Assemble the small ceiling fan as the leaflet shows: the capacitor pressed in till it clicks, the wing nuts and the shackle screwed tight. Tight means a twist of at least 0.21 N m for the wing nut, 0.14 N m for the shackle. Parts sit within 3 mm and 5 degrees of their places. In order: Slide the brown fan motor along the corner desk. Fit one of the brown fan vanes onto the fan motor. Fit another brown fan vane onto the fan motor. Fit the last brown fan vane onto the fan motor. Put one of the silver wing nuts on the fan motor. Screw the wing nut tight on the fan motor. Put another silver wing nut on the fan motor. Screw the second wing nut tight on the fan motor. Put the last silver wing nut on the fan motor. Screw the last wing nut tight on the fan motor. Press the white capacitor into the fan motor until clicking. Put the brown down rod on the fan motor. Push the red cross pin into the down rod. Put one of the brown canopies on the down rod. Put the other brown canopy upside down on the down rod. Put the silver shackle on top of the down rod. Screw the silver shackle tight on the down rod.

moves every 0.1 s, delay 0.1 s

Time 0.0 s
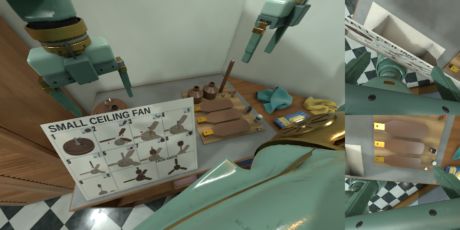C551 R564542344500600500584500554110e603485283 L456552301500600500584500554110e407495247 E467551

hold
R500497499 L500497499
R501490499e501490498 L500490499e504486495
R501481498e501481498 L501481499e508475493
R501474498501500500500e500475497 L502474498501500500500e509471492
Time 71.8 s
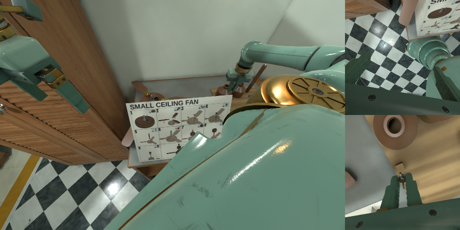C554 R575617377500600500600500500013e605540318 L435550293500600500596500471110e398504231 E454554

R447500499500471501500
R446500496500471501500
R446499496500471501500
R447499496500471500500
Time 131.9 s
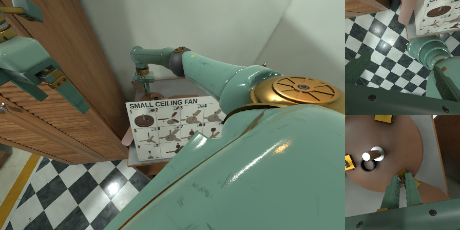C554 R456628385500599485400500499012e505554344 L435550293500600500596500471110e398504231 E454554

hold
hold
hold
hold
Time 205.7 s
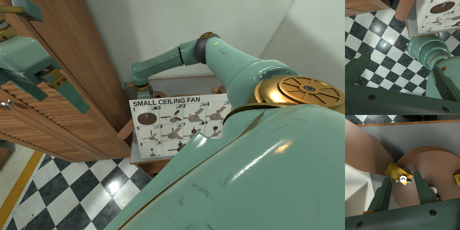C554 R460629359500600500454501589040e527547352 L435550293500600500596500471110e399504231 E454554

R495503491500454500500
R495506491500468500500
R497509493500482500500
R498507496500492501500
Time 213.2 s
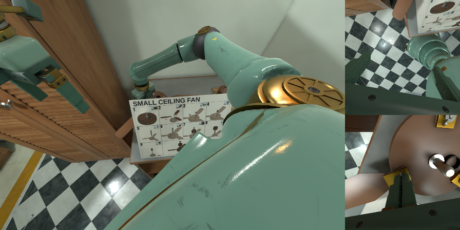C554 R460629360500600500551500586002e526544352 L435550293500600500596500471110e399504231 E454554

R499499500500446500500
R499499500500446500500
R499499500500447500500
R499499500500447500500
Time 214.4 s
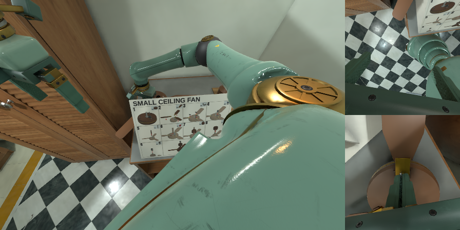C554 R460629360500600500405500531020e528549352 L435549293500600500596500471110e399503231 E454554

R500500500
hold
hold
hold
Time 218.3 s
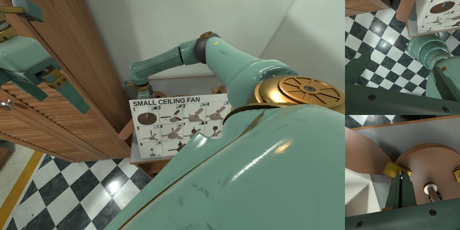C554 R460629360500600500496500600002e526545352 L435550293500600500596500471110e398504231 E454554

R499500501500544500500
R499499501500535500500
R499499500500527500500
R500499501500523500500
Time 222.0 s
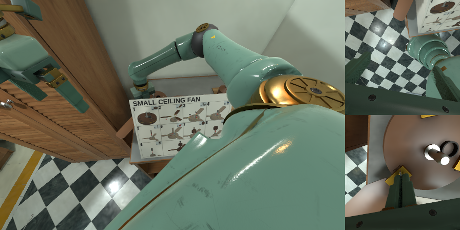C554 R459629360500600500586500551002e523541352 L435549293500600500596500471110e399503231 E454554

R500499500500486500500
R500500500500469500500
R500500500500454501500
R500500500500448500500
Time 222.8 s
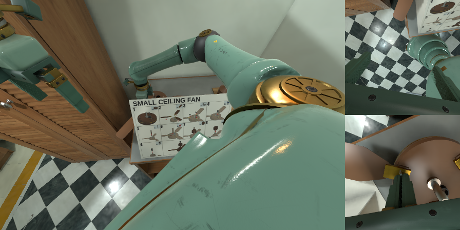C554 R460629360500600501485499599002e526545352 L435549293500600500596500471110e399503231 E454554

R499499497499447500500
R499499497499447500500
R499499497500449500500
R500499497500456500500e501502500
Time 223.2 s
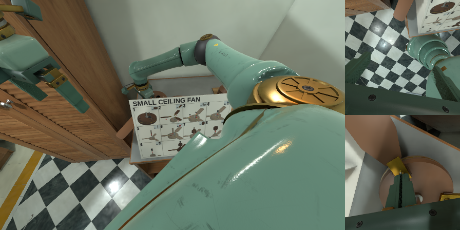C554 R460629361500600500420500560002e527549351 L435549293500600500596500471110e399503231 E454554

R500499497500466500500
R500499497499480500500
R500499498499493500538
hold
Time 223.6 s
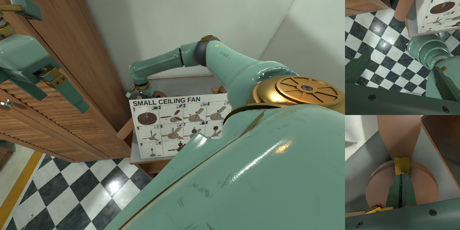C554 R460628361500600500405500531007e527549352 L435549293500600500596500471110e399503231 E454554

R500499498
hold
hold
hold
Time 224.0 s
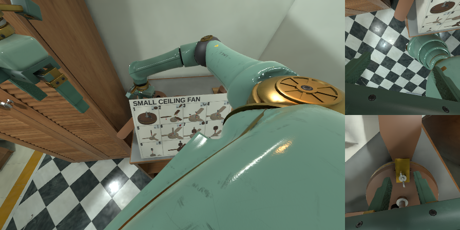C554 R460628360500600500405500531040e527549352 L435549293500600500596500471110e399503231 E454554

hold
R497502494501510500500
R494504489501519500500
R494507490500517500500
R496508494500509500500
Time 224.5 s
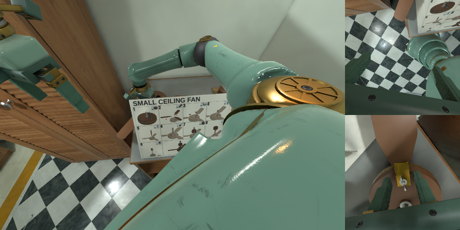C554 R458630358500600500412500547040e525549351 L435549293500600500596500471110e399503231 E454554

R499506498
R500502499500501500460
hold
hold
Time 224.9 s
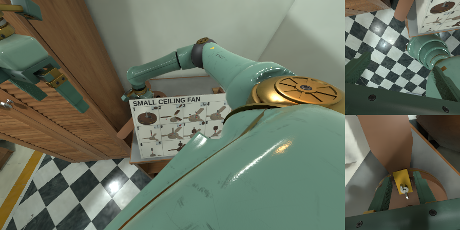C554 R457632357500600500414500552026e524550351 L435549293500600500596500471110e399503231 E454554

hold
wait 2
R501500500500500500515
hold
hold
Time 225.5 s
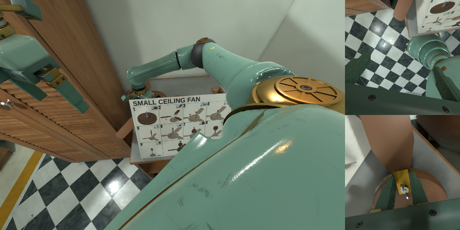C554 R458632357500600500414500552040e525550351 L435549293500600500596500471110e399503231 E454554

R500499499
R501497501500498500500
R502492503500494500500
R504491506500489500500
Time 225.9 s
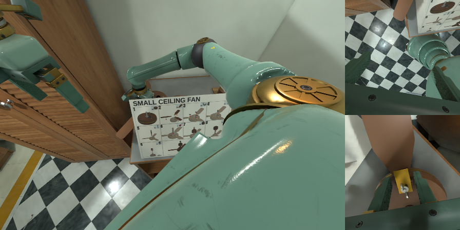C554 R458631358500600500412500548040e525550351 L435549293500600500596500471110e399503231 E454554

R506493508500484500500
R505496508500485500500
R503498504
R501499501500498500460
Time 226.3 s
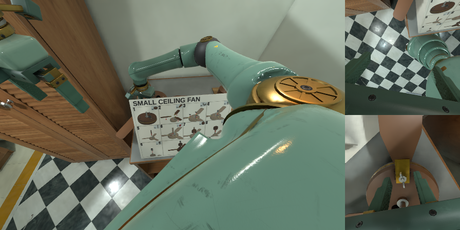C554 R460629360500600500405500531040e527549352 L435549293500600500596500471110e399503231 E454554

hold
hold
hold
R500500499500507500500
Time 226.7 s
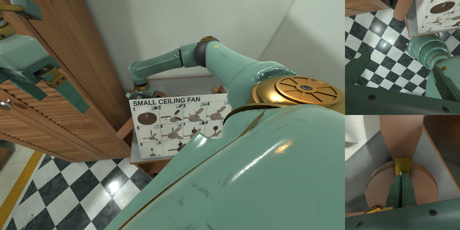C554 R460629361500600500405500531002e527549352 L435549293500600500596500471110e399503231 E454554

R501500499500518500500
R501499500500530500500
R501499500500541500500e497493501
R500499500500547500500
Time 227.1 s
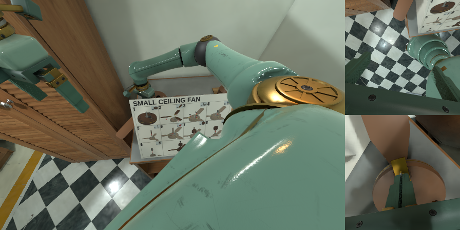C554 R460629360500600500426500567002e527548352 L435549293500600500596500471110e399503231 E454554

R500499499500548500500
R500499499500548500500
R500499499500548500500
R500499499499548500500
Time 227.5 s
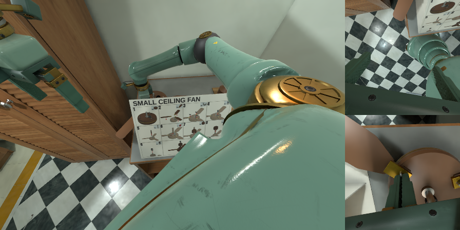C554 R459629360500600500487500599002e526546352 L435549293500600500596500471110e399503231 E454554

R500499499499549500500e496492500
R500499499500544500500
R500499499500535500500
R500499499500527500500
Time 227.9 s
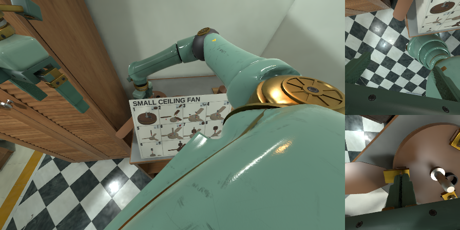C554 R459629360500600500548500588002e525543352 L435549293500600500596500471110e399503231 E454554

R500498499500523500500
R500498499500521500500
R500498499500520500500
R500499499500521500500
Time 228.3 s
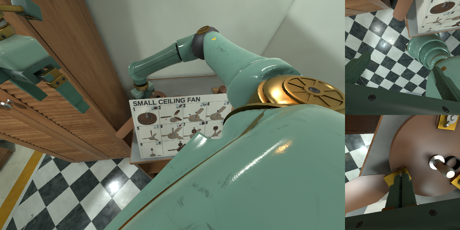C554 R459629360500600500573500568002e524542352 L435549293500600500596500471110e399503231 E454554

R500499499500521500500
R500499499500516500500
R500499499500509500500
hold
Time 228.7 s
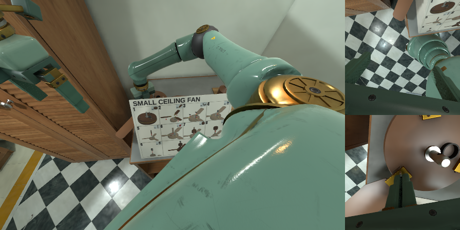C554 R459629360500600500586500551003e524542352 L435549293500600500596500471110e399503231 E454554

hold
R500499499500501500538
hold
hold
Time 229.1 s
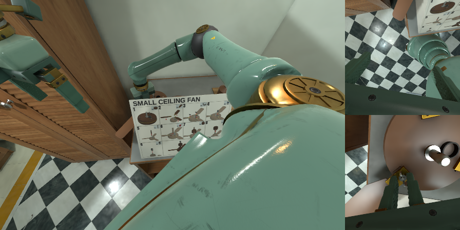C554 R459629360500600500586500550041e524542352 L435549293500600500596500471110e399503231 E454554

hold
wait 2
R500488500
R500475501500500501503e505484502
R501466500
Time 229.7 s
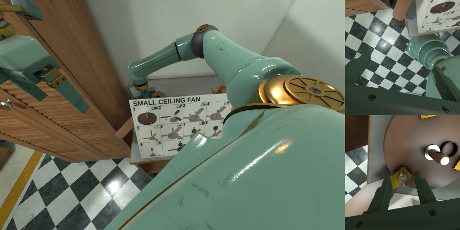C554 R459625360500600500587500550041e525538352 L435549293500600500596500471110e399503231 E454554

R505464499
R516473501500501499500
R530485504499503499500
R542494507499503500500
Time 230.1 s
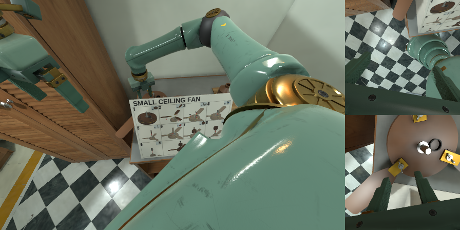C554 R464613361500600500587500549044e533532353 L435549293500600500596500471110e399503231 E454554

R550498509500504500500
R554499510500504500500
R556499511500505499500
R556500510500505499500
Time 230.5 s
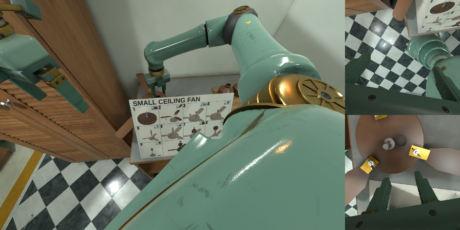C554 R485612365499600500590501544044e555532352 L435549293500600500596500471110e399503231 E454554

R555501509500504499500
R555501510499504499500
R555500511499504500500
R556499511500504500500
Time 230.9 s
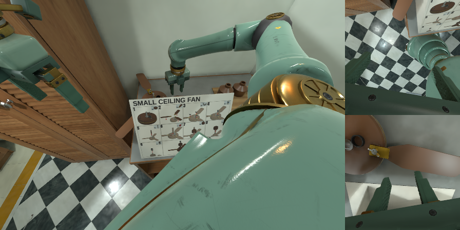C554 R508612369499600500593501538044e576535344 L435549293500600500596500471110e399503231 E454554

R557497511500505499500
R557497510500505499500
R555498510500504499500
R555499510500504499500
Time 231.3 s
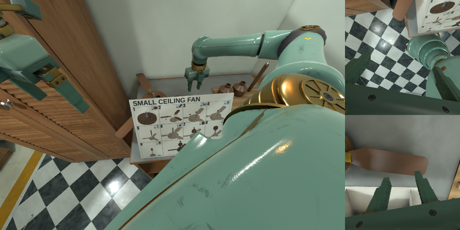C554 R532611374499600500595501532044e592539333 L435549293500600500596500471110e399503231 E454554

R555499510500505499500e524510473
R555500509500505499500e521512475
R554501507500504500500e518511476
R554502506500504500500e516508477
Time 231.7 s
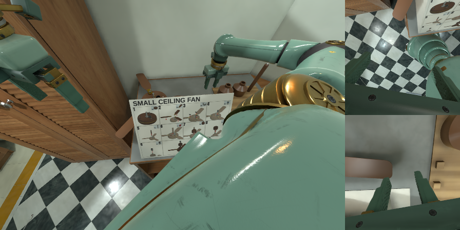C554 R555611378499600499597501525044e602544322 L435549293500600500596500471110e399503231 E454554

R554501505501504499500e514506478
R554501500501505499500e513509477
R554501494500505499500e513508475
R553500486500505499500e513509472
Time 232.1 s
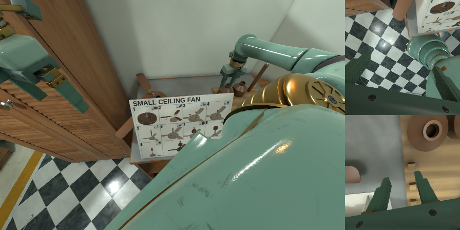C554 R578612379499600500598501519044e608547312 L435549293500600500596500471110e399503231 E454554

R551498479500504499500
R550498476500504500500
R550499475500504500500e510506468
R549500476500505499500e508506469
